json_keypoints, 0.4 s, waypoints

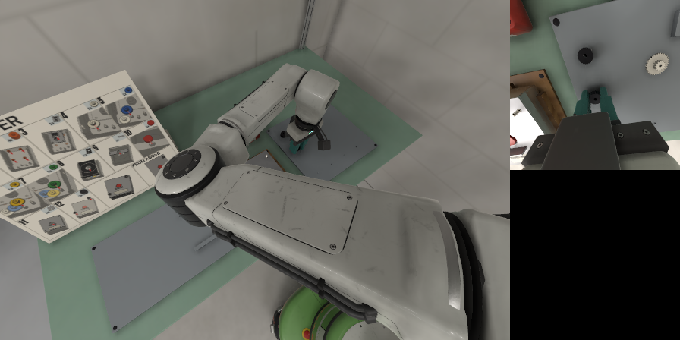R 693 -149 19, 0 0 -100, -1 -100 0, 21. Base. Head -34 64. Camera 493 160 540, 36 -25 -90, -57 -82 0
{"arm": {"points": [692.6, -148.7, 138.5, 692.8, -128.2, 18.5, 692.2, -169.0, 18.5]}, "base": [0.0, 0.0, 0.000], "head": [-0.602, 1.119]}

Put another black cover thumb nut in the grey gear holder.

{"arm": {"points": [693.0, -148.6, 136.3, 693.1, -129.9, 16.3, 692.6, -167.1, 16.3]}}
